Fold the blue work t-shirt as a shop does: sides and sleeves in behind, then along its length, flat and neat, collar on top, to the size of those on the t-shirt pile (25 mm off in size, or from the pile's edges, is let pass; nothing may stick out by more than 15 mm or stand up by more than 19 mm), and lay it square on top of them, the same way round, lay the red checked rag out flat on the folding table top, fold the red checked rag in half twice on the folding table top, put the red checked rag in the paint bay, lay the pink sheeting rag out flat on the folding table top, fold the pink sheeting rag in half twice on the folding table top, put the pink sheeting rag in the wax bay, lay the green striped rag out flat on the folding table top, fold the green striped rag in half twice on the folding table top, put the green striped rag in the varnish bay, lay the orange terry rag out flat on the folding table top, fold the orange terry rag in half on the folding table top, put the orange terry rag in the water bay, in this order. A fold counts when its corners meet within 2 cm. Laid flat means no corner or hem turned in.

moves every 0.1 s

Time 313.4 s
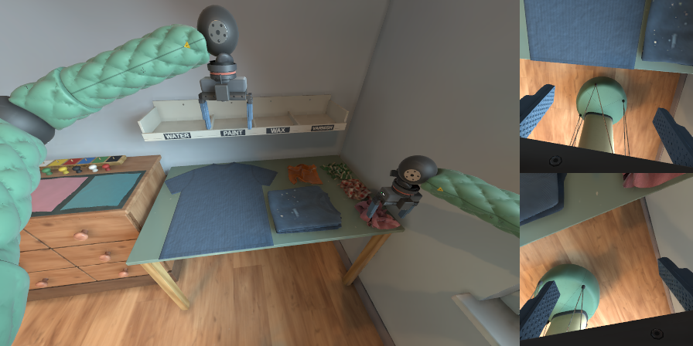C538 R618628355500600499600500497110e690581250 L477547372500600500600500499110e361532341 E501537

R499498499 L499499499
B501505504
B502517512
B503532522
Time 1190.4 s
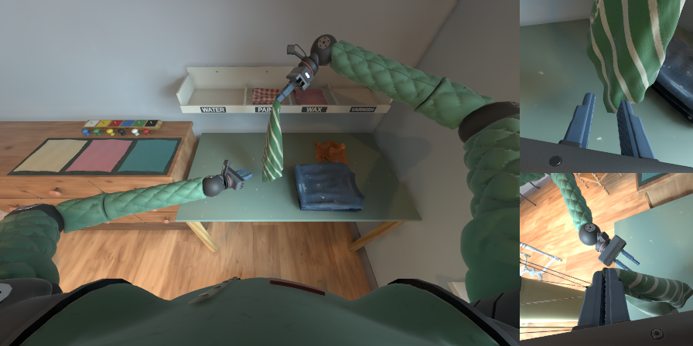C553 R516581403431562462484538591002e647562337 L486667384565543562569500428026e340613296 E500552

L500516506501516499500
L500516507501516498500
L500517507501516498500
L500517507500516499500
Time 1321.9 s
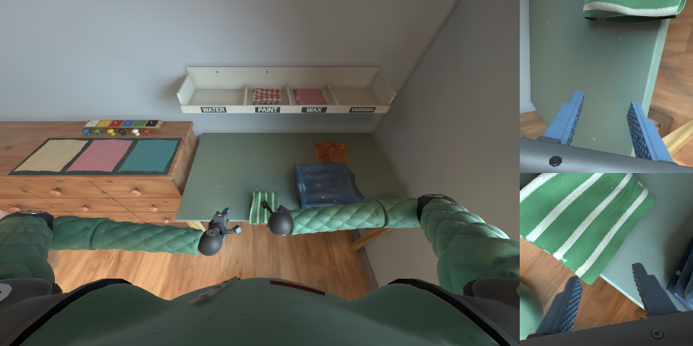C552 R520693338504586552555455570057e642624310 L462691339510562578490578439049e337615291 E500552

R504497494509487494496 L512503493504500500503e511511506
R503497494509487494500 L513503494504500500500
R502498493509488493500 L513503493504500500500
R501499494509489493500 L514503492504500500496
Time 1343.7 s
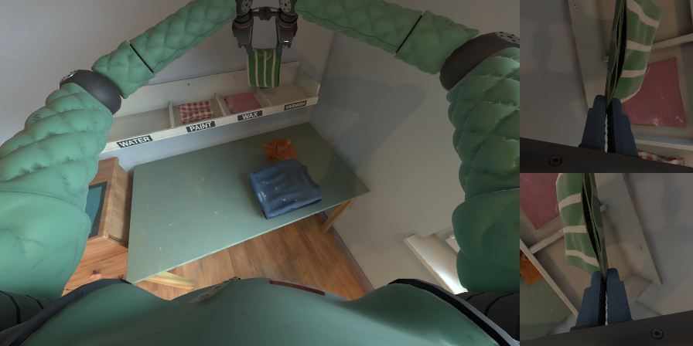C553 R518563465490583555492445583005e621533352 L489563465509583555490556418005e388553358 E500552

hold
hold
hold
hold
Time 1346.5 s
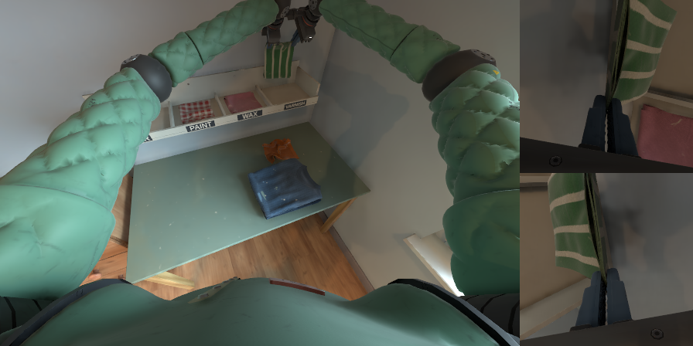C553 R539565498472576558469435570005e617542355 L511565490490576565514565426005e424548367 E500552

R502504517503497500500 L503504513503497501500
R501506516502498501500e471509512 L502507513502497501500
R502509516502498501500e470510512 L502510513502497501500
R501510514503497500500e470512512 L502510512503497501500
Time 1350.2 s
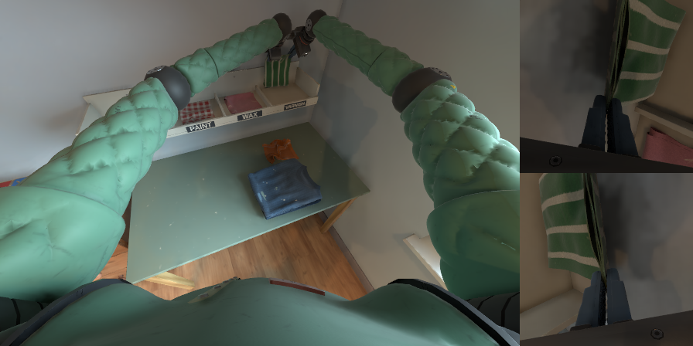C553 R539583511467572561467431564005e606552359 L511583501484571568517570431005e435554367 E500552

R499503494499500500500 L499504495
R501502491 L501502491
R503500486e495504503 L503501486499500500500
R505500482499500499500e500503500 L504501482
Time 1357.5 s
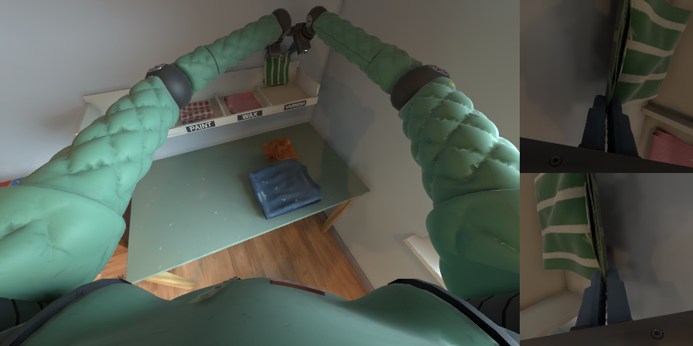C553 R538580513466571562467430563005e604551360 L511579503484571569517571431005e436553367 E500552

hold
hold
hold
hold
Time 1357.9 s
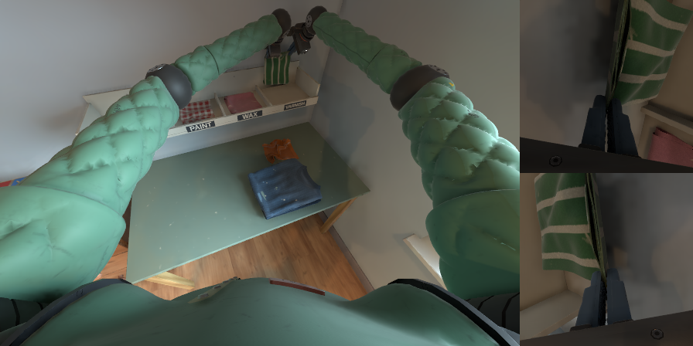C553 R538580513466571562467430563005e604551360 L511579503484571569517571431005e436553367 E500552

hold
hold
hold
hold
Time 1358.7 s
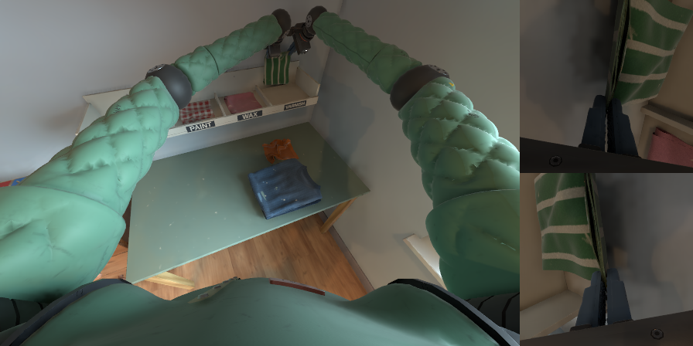C553 R538580513466571562467430563005e604551360 L511580503484571569517571431005e436553367 E500552

R499501498 L499502498
R499503499 L499505498e519500500
R499504499 L498506498e517502499
R498505498 L497505498
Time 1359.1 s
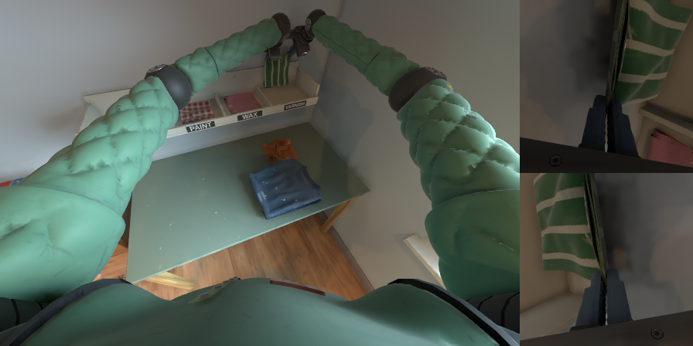C553 R538583513466571561467430563005e604553360 L510583503484571569517571431005e435554367 E500552

R499505498 L498506498
R499505498 L499506499
R499505498 L499506499
R499504498 L499505499
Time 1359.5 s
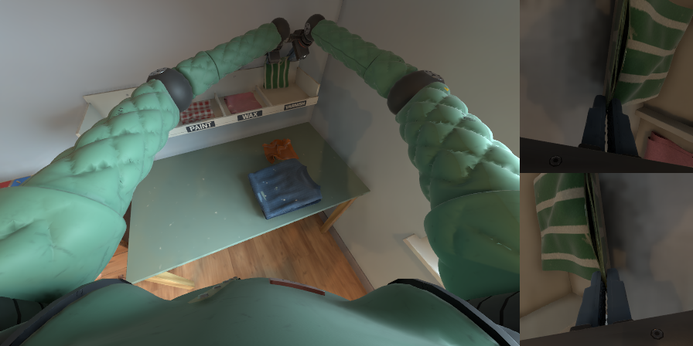C553 R538586513466571562467430563005e604554360 L511586503484571569517571431005e436556367 E500552

R499502498 L499503499
Re478501507
hold
L498497498
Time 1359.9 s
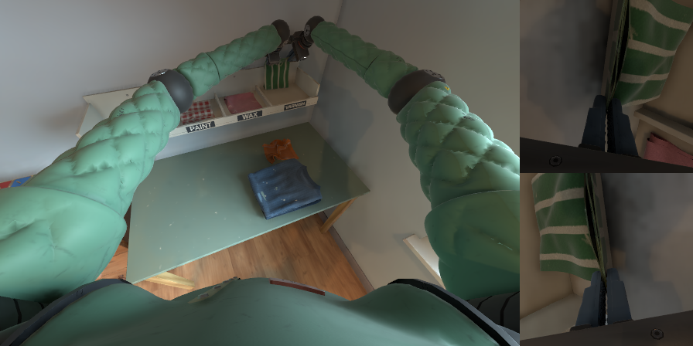C553 R538587513466571562467430563005e604554360 L511587503484571569517571431005e436556367 E500552

hold
hold
hold
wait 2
R499496498 L499497498
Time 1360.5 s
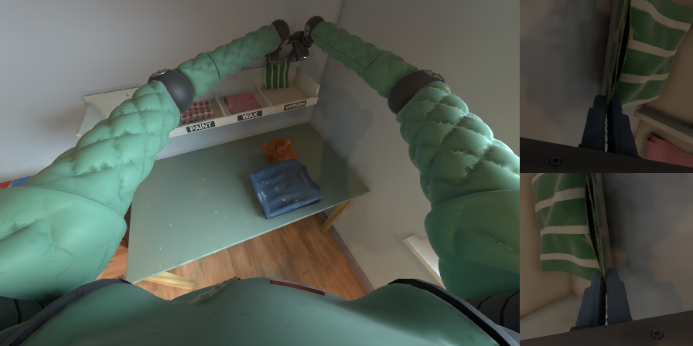C553 R538587513466571562467430563005e604554360 L510587503484571569517571431005e436556367 E500552

R499494498 L499495498
R498492499501500500500 L498492498501500500500
R498489499 L498489499
R498487499501500500500 L498488499
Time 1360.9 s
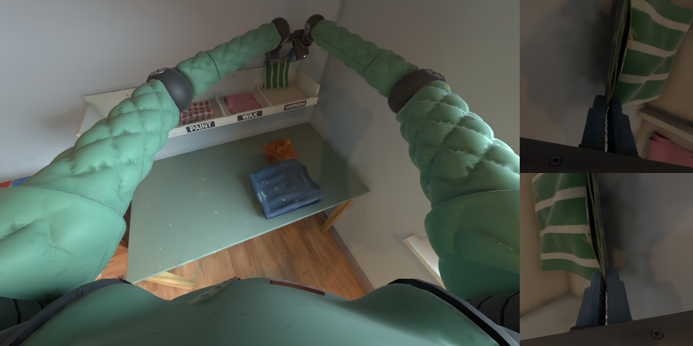C553 R538585513466571562467429563005e604553360 L510585504484570569517571432005e436555367 E500552

R498489500 L498490500501500501500
R498492500501500500500 L497493501
R497494502502500500500 L496496502501500500500
R497496504 L496497503501500500500
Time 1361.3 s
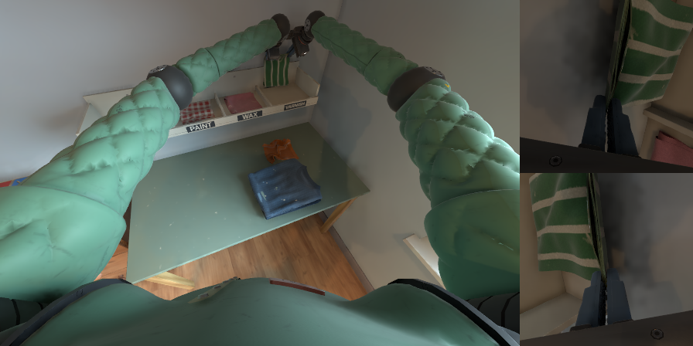C553 R537582515466570563467428561005e602552360 L510582505484569570516572433005e437554367 E500552

R497497504501500500500 L496498504
R497497503502500501500 L496498504501500500500
R498498501 L497499502
R499499499 L499500500
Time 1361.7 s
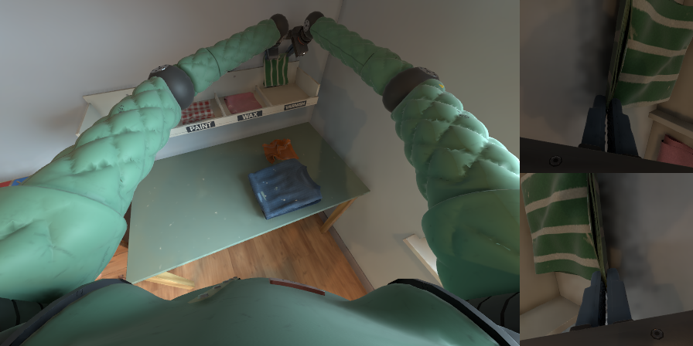C553 R536583517465568564468427560005e600553361 L509582507484569571516573433005e438554367 E500552

R500500499 L499502498
R500502499 L499503498
R499502498 L498503498
R499501498 L498502498
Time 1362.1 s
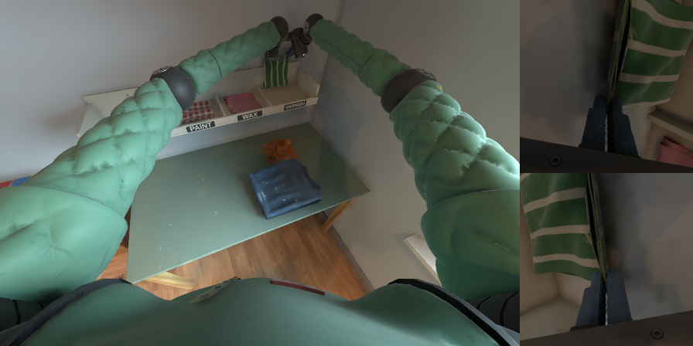C553 R537584517465568564468427560005e599554361 L509584507484569571516573433005e438555367 E500552

R499500498 L498501498
hold
hold
hold
R499499497500500499500 L499499498
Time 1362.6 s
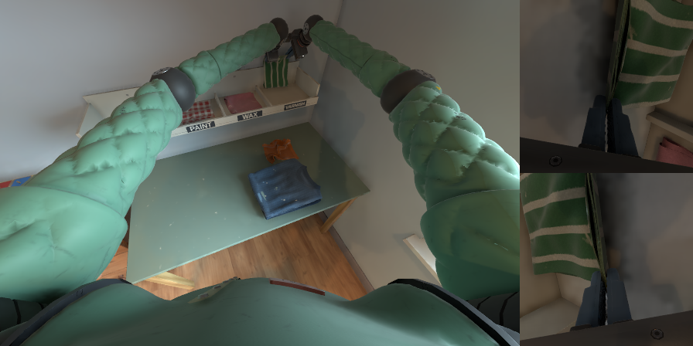C553 R536585517465568564468427560005e599554361 L509585507484568571516573433005e438555367 E500552

R499501497 L499502497
R499502497499501499500 L499504497499500500500
R499501496 L499503496
R500498493499500500500 L500499493499500500500
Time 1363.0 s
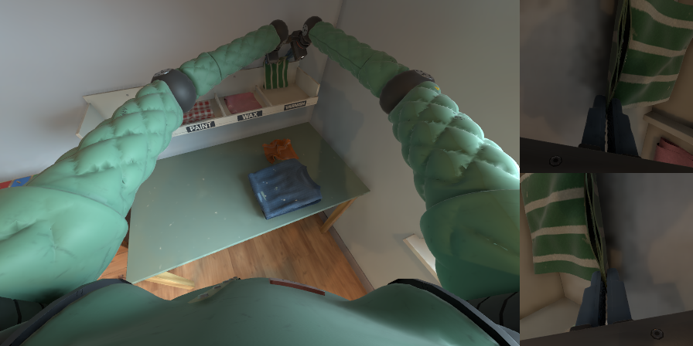C553 R537587517466570563468428562005e599555361 L509587507484569570516572433005e438556367 E500552

R502496489 L501496489499500499500
R504493485499500499500 L503494485499500499500
R505493482 L504495482
R506494481499500499500e501501500 L504496482499500500500
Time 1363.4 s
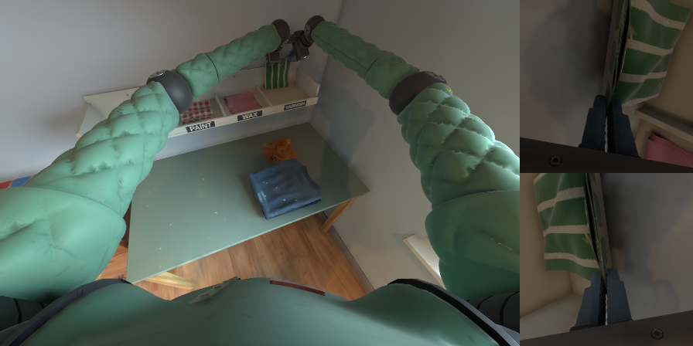C553 R538586511466571562467429563005e606555359 L511586501484570570516571432005e434557367 E500552

R505497482e501500500 L504498483498500500500
R505497483498500499500e498504500 L504499484498500499500
R505498482e499506501 L505500484498499499500
R504499483498500500500 L504501484498499499500e509502499
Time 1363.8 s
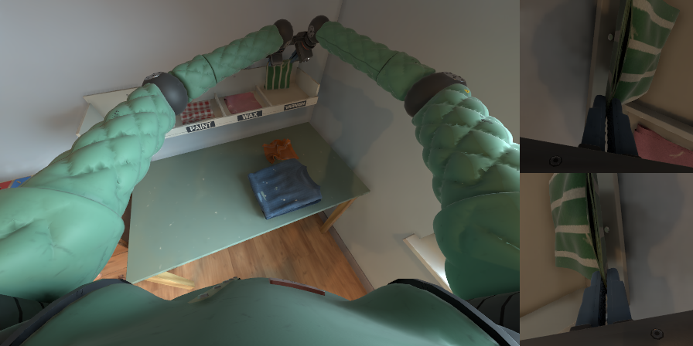C553 R541586504467572561466431564005e615554355 L513586495485572568517569430005e432558367 E500552

R505500483498500499500 L505502482498500499500
R505501482498499499500 L504501482498500499500
R505503482498499499500 L504503482497500499500
R505505483498500499500 L505505484497500499500
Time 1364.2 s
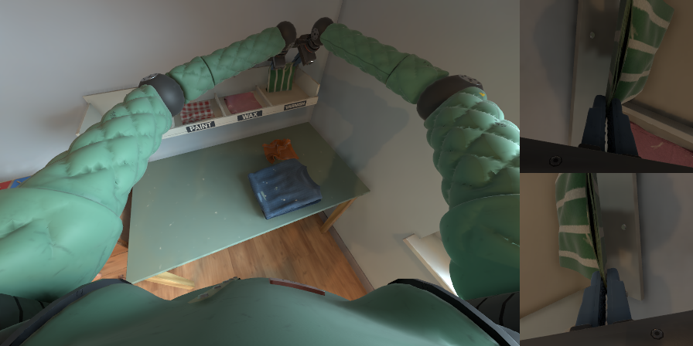C553 R544587497467574558465433566005e622554352 L516588488486574565518567428005e429559367 E500552

R505507484497500499500 L504508484
R505508484497500499500 L504508485498500499500
R504508484498500499500 L503508486497500499500
R504508485498500499500 L503508486497500499500
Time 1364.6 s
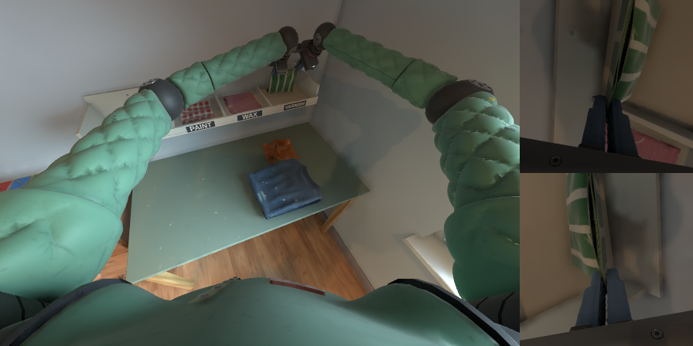C553 R546592491469577556465436568005e627556349 L518592482487577563519564426005e427562366 E500552

R504509485498500499500 L503510485497500499500
R504510486497500499500e496505502 L503511486
R504511487497500499500 L503511487498499500500
R504510488498500499500 L503511489497500499500
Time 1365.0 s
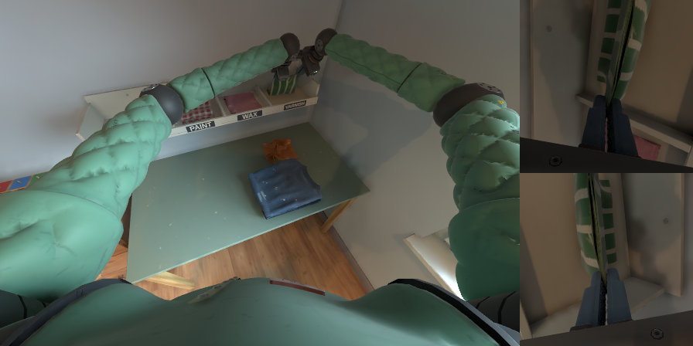C553 R548597485469579553464439571005e631557347 L520597477488579560519561424005e426566366 E500552

R503512489498500498500 L503511489
R502512490498500498500 L502511490498500499500
R501512491498500499500 L501512490e512506501
R501511492498500499500 L502512491498499500500
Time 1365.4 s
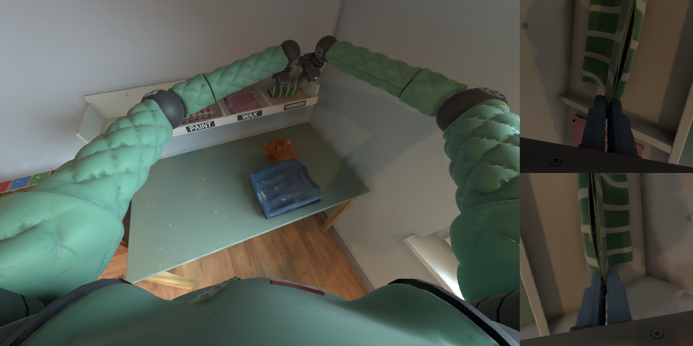C553 R550603482471581550463442573005e633559345 L522603473489581558520559422005e425569365 E500552

R502511492498500499500 L502511491497500499500
R502511492498500499500 L502512491
R501511492498500499500 L501511493498500499500
R501510493498500499500 L500511494
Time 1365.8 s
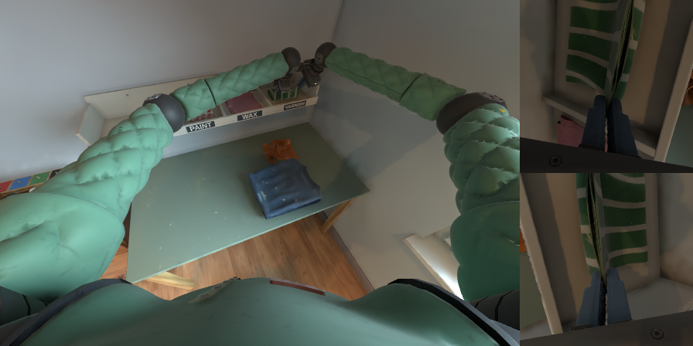C553 R551608479472583548463444574005e634561344 L523609470490583555521556420005e425572365 E500552

R501511493498500499500 L500511494498500499500
R500510494 L500510495
R500510495498500499500 L500509496498500500500
R500509496 L500509496498500500500
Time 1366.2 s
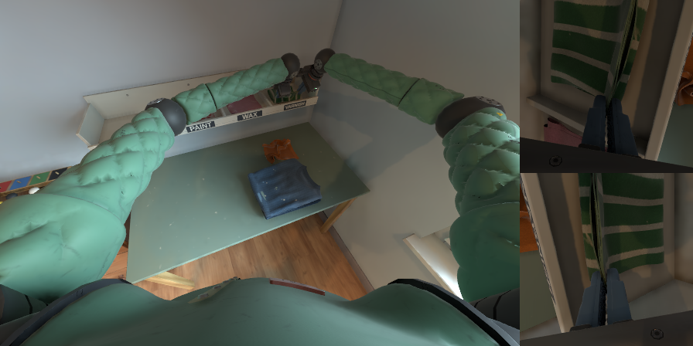C553 R552614477473585546462447576005e635563343 L524614469490584553521553418005e426575364 E500552

R500508497498500499500 L500509497498500499500
R499508497e487505508 L499509498
R499507497498500499500 L499507498499500499500
R499505498 L499505498499500499500
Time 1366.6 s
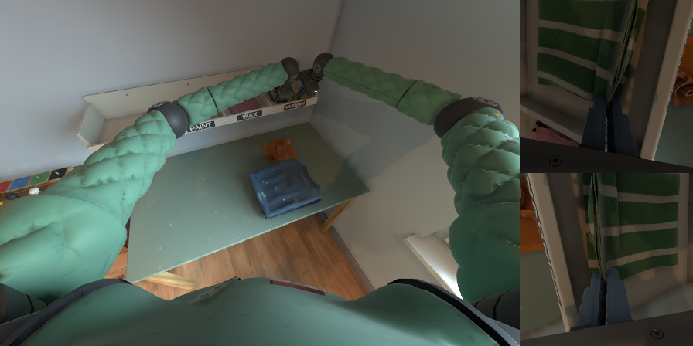C553 R552618476473586543462449577005e634563344 L524618468491586551522551417005e426578364 E500552

R499503498 L499502498
L499501498499500500500
hold
hold
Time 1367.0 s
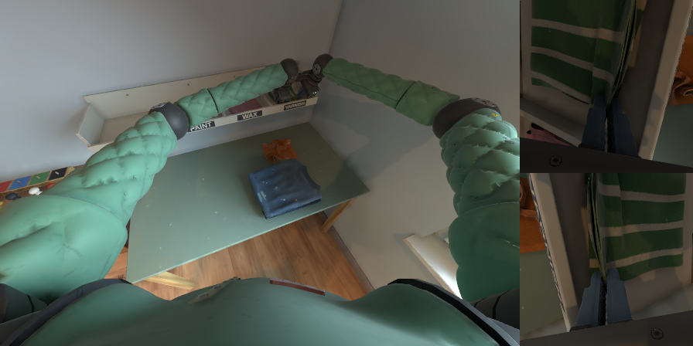C553 R552619476473586543462450577005e634564344 L524620468492586550522550416005e426578364 E500552

L498498499
hold
hold
R499495499 L499495498
R500491499 L498491498
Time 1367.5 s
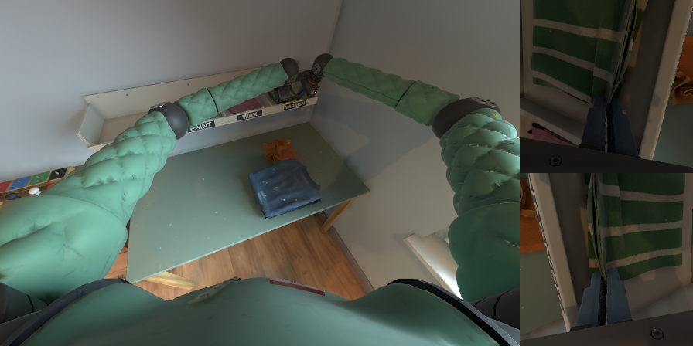C553 R552619476473586543462450577005e634564344 L524619468492586550522550416005e426578364 E500552

R500486500 L498486499501500500500
R499482500501500500500 L498482499
R498480501 L498480499501499501500
R498480501501500500500 L499480498501499501500e511489503
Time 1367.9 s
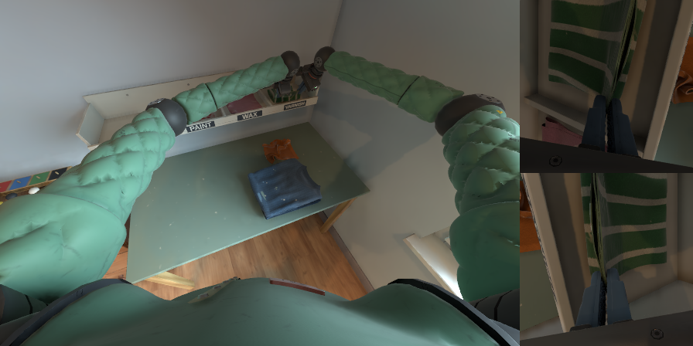C553 R552612477473586544462449577005e634562344 L524612468491586551522552417005e426575364 E500552

R498480502501500500500 L499480498501500500500
R497479502501500500500 L498479499501500500500
R497479502502500500500 L497480500501500501500
R498478503e488494508 L497479501502500501500
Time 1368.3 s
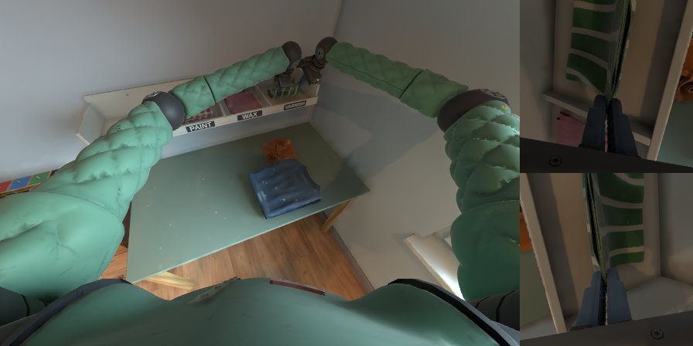C553 R551604478473585545462447576005e634559345 L523604468490585552521553418005e425570365 E500552

R497478505502500501500 L497478504502500501500
R496476508503500501500 L496476507502500501500
R494477511 L495476510503500501500
R493476513502500500500 L493476512503500501500
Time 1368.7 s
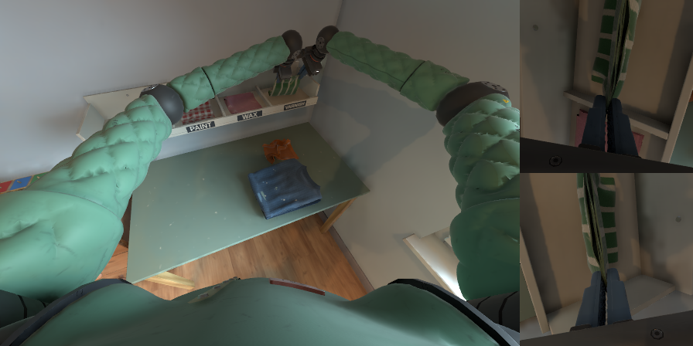C553 R549595483471583548463445574005e631555347 L522595473489582556520557420005e426566366 E500552

R492477514503500501500 L492478514502500501500
R492478514503500501500 L492478515502500501500
R493479514503500501500 L493479514503500501500
R492479515503500501500e473495515 L492479515503500501500
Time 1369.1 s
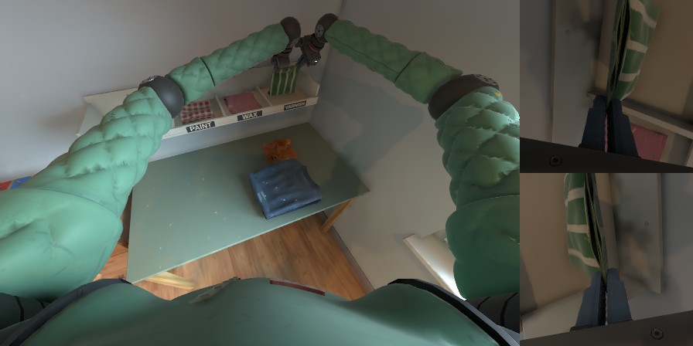C553 R547586490470581551463441572005e626553350 L519586480488580558519559422005e428560367 E500552

R493479517503501500500 L492480516503500501500
R492479519504500500500 L491481518503500501500
R491483518504500501500 L491484518503500501500e521489502
R491487517 L492486518503500501500e521489501
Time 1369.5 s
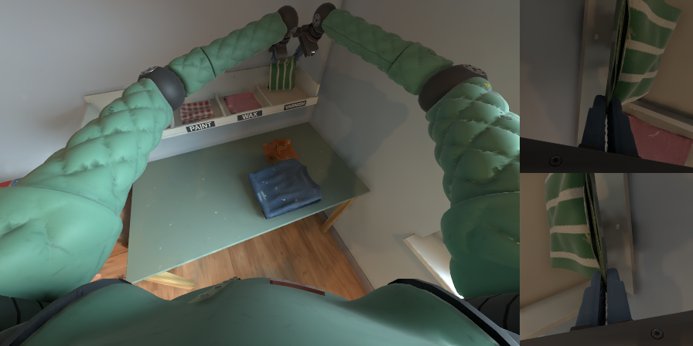C553 R543579498469578554464437569005e619549354 L516579488487578561518563424005e431555367 E500552

R492489515502500500500 L492489516503500500500
R492491513502500500500 L492492514
R492492513 L493493513
R492494512 L494494512
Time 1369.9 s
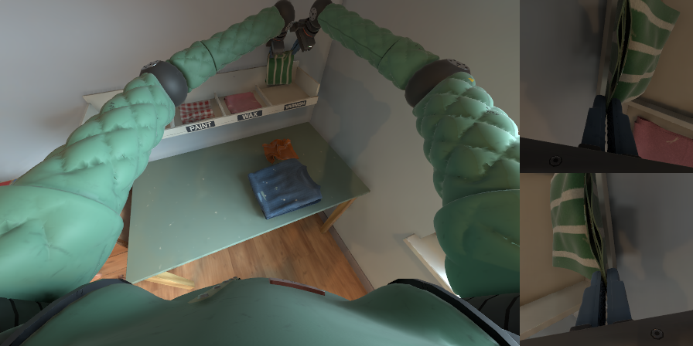C553 R541576505468577555464436568005e611547357 L514576495487577563519564425005e434551367 E500552

R495496508 L494496509
R497497505 L496497505
L498498501
hold
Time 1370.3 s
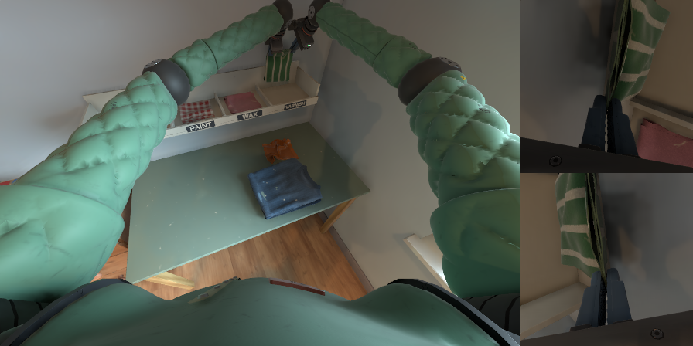C553 R540576507469577556465436568005e607547359 L513576498487577563519564426005e436551367 E500552

R499498498
hold
hold
hold
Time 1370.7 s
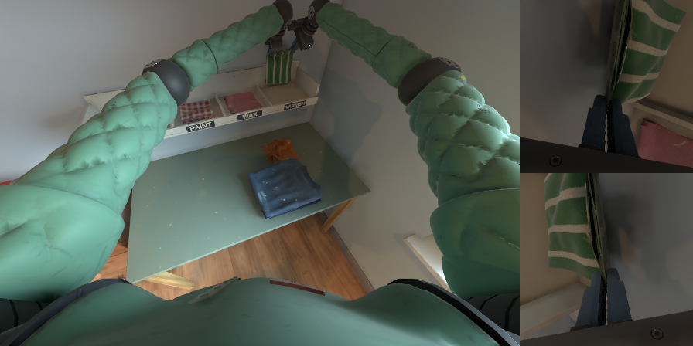C553 R540576508469577556465436568005e606547359 L513576498487577563518564426005e435551368 E500552

R498497498
hold
hold
hold
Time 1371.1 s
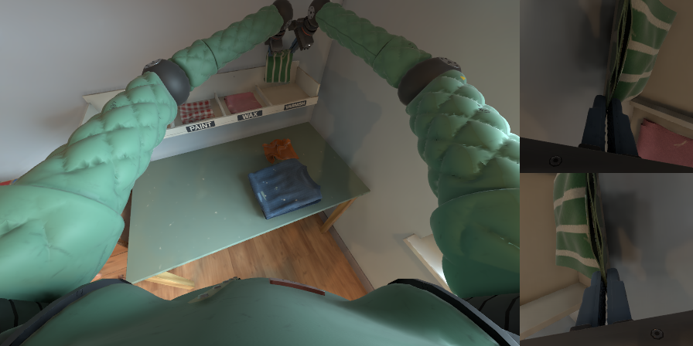C553 R540576508469577556465436568005e606547359 L513576498487577563518564426005e436551367 E500552

hold
hold
hold
hold
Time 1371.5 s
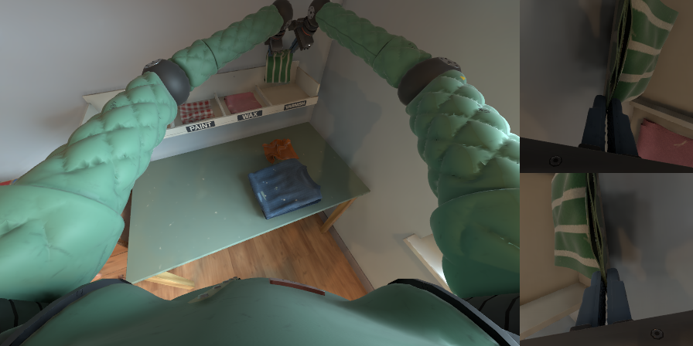C553 R540576508469577556465436568005e606547359 L512576498487577563519564426005e435551368 E500552

hold
hold
hold
hold
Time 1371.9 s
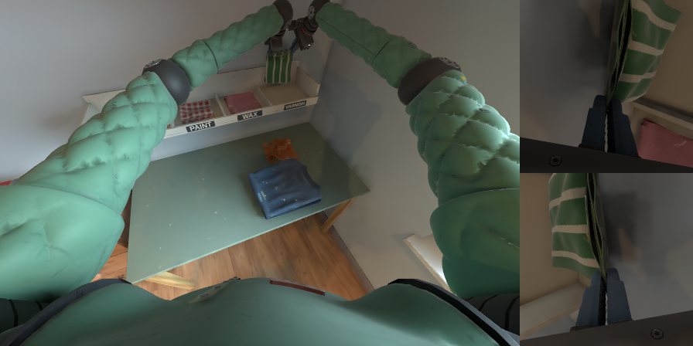C553 R540576508469577556465436568005e606547359 L513576498487577563518564426005e435551368 E500552

hold
hold
hold
hold
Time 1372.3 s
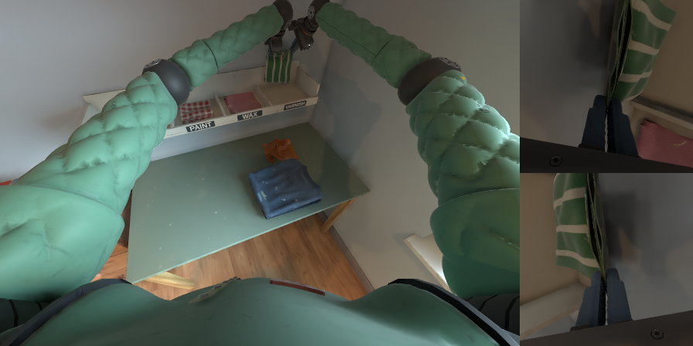C553 R540576508469577556465436568005e606547359 L513576498487577563518564426005e435551368 E500552

hold
R498499501 L498500501
R497500505501500501500 L496502505501500500500
R496503507 L495504507502500501500
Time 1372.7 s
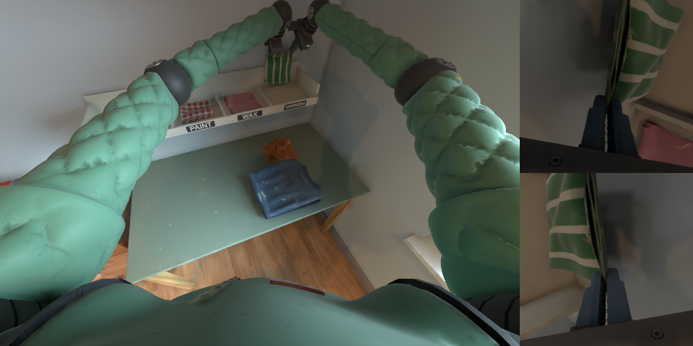C553 R539577510468576556465436568005e605547360 L512577500487576564518565426005e436551368 E500552

R496505507502500500500 L495506508
R497505505 L495506505
R498504502502501500500 L497505502502500500500
R499504499502501501500 L498505499
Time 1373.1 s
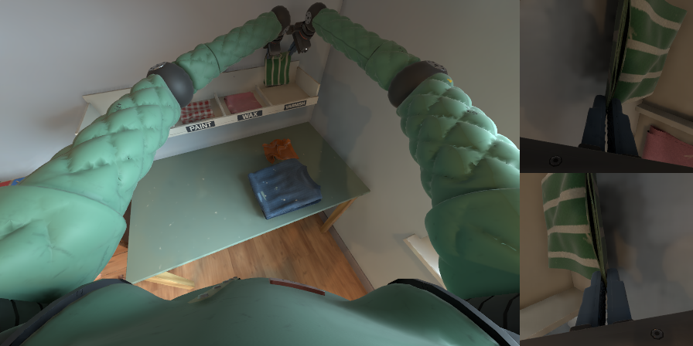C553 R539580512468575558466434567005e602549360 L511581502486575565518567428005e438552367 E500552

R500505495 L500506495
R502506491e489507503 L501507491
R503507488 L502507488
R503506486 L503507485
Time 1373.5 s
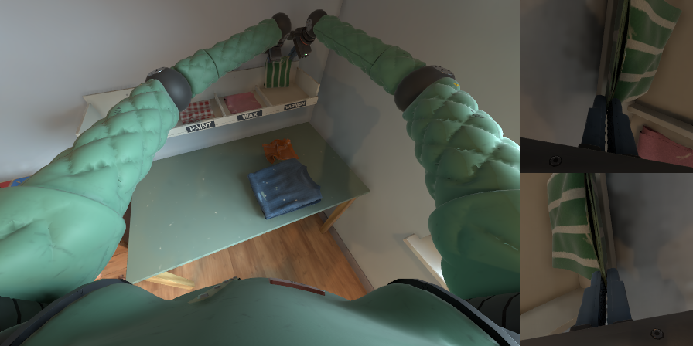C553 R540584509468574558466433566005e607551359 L512584499486574565518567428005e435555367 E500552

R504505484 L504506483
R506502480 L506504481
R507502478 L506502479
R507502477 L507503477e504506499
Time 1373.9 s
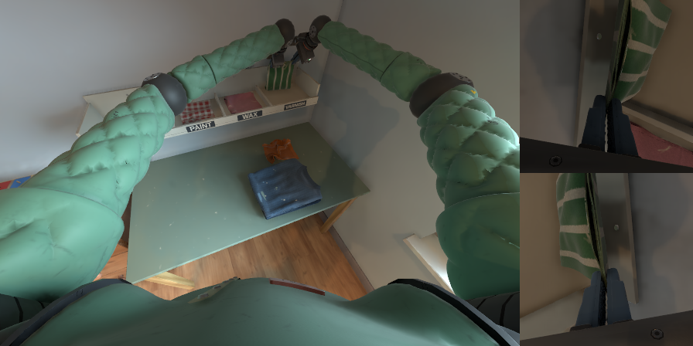C553 R543587500468574558466433566005e617554354 L515587491486574565518567428005e431559367 E500552

R506503477 L506504477
R506504478 L506504478
R506506479e507506496 L506506479
R506506480e507507495 L506506480
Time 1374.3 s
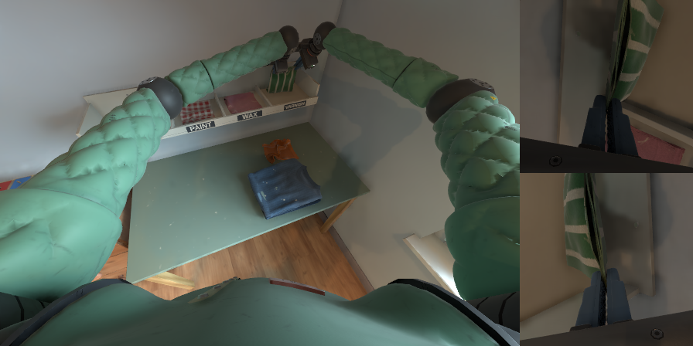C553 R546590492468574558466433566005e626555350 L518590482486574565518567428005e427561367 E500552

R506505480e507507495 L506505480
R505504483e503510497 L505503483
R503501487e498508501 L503503486
R500500493 L500501492
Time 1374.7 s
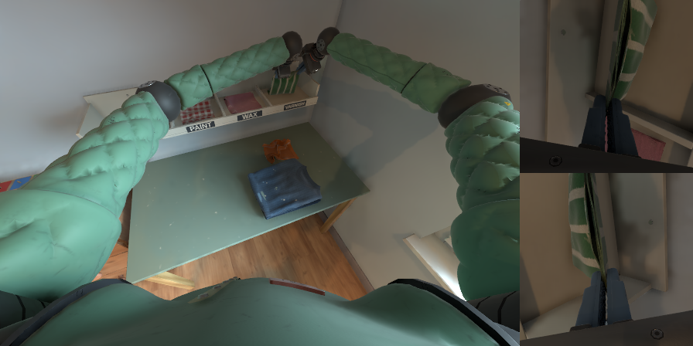C553 R548592486468575558466433566005e633556346 L521592476486574565518567428005e424563366 E500552

R499498497
hold
hold
hold
L499498498
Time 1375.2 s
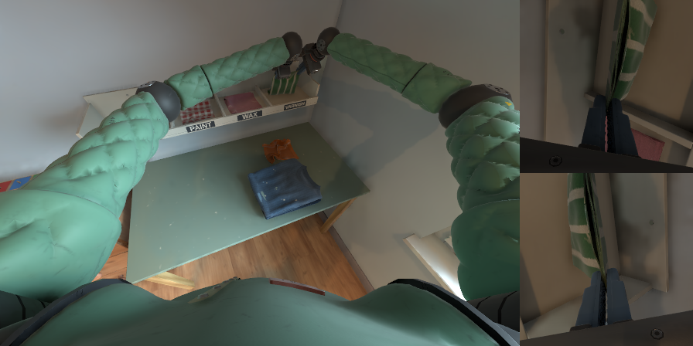C553 R548592486468575558466433566005e633556345 L521592476486575565518567428005e425564366 E500552

R500498498
R500498498 L499498498
hold
hold
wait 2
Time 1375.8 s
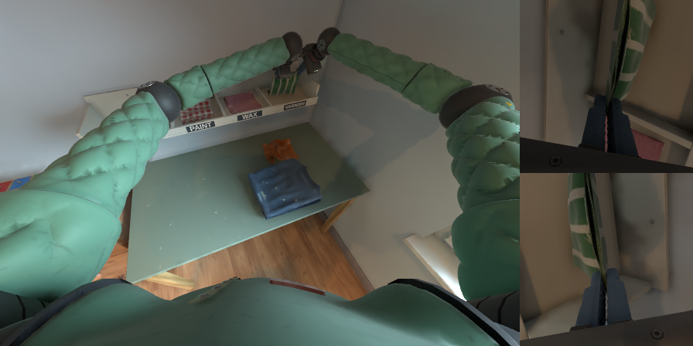C553 R548592486468575558466433566005e634556345 L521592476486575565518567428005e425564366 E500552

R499491500500500499500 L498491499
R498483501 L498483500499500500500
R497474500498500499500 L497474500498500500500
R498468498497500499500 L497469498497500499500
